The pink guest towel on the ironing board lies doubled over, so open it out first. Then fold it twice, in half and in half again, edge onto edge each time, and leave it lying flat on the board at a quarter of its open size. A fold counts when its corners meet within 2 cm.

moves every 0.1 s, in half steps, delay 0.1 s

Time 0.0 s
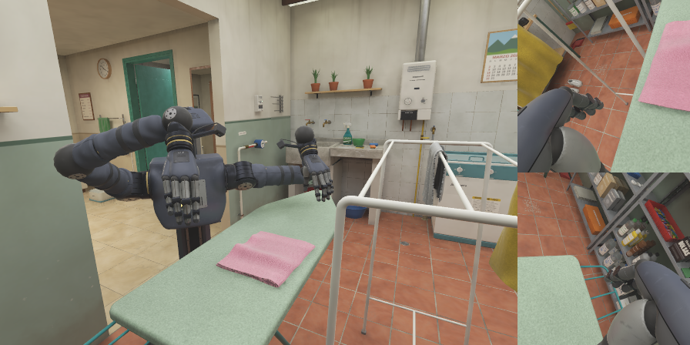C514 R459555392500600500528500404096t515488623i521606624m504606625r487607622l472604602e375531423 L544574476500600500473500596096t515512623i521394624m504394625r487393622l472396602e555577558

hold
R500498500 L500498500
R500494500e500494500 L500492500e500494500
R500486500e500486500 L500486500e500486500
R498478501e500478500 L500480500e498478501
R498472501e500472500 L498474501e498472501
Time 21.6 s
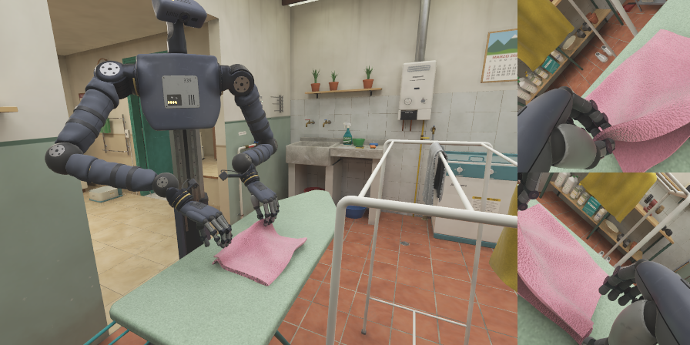C514 R466593425524597491590475465056t515511624i521582625m504583626r487583621l473585609e354532442 L500594463505600495430507571003t515456624i521437625m504438626r487442621l472441610e507542560

R507516517495496486500
R510526529494496480500
R512530533492496477500
R511530527491496472500
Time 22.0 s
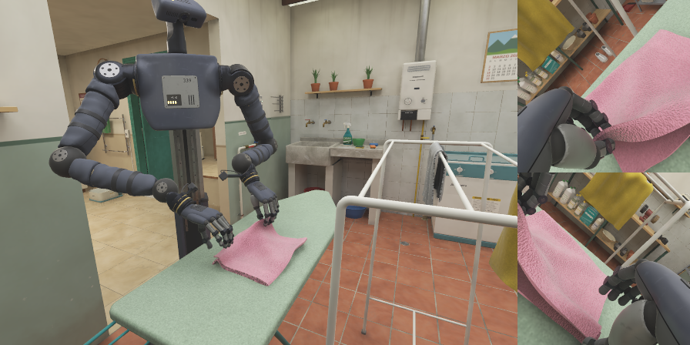C514 R468596429534593488588464468056t515511624i521582625m504583626r487583621l473585609e353539452 L499594463505600495430507571003t515456624i521437625m504438626r487442621l472441610e507543560

R505530514490498471500
R505524504490500475500
R509516496493500483500
R518506490496500491500
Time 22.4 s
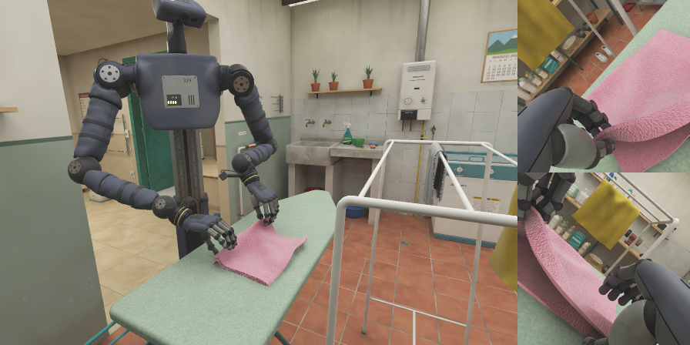C514 R470601431551584483580446473056t515511624i521582625m504583626r487583621l473585609e355547466 L499594463505600495430507571003t515456624i521437625m504438626r487442621l472441610e507543560

R520500487
R518492488
R513488491
R509484496
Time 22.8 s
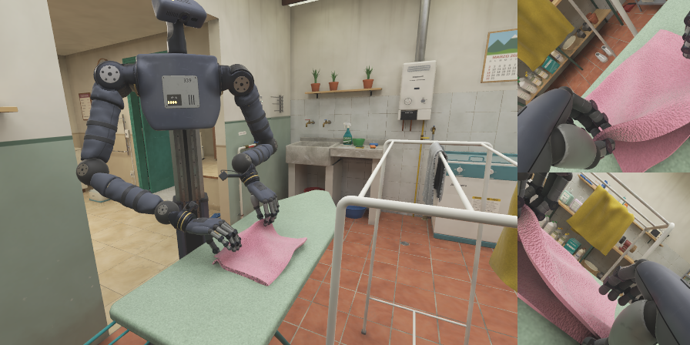C514 R474601429553583482578444473056t515511624i521582625m504583626r487583621l473585609e358547465 L500594463505600495430507571003t515456624i521437625m504438626r487442621l472441610e507543560

R509482496
R513486494
R514490493
R514492493
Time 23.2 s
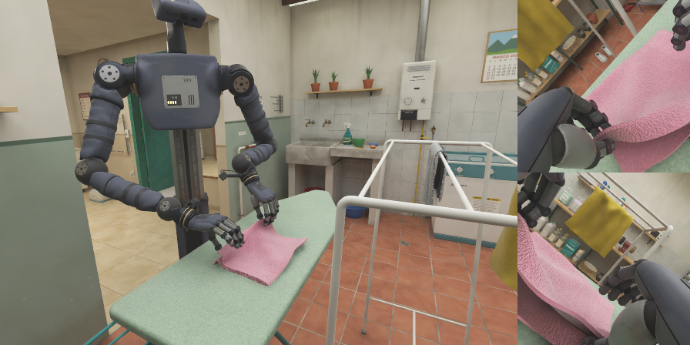C514 R476598428553583482578444473056t515511624i521582625m504583626r487583621l473585609e359547463 L499594463505600495430507571003t515456624i521437625m504438626r487442621l472441610e507543560

R510494493
hold
hold
hold
